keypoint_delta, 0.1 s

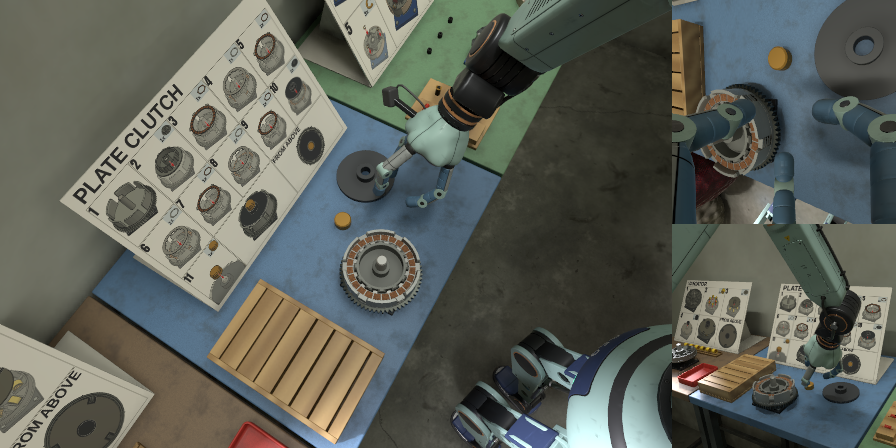R 60 649 353, -50 82 -26, 73 57 39, 51, tips 0 -34 147, 29 17 146, -29 17 146. Base. Camera 747, -5 91 41, 100 6 0

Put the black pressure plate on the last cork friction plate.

R481493506522526513524505514t500500500i500500500m500500500
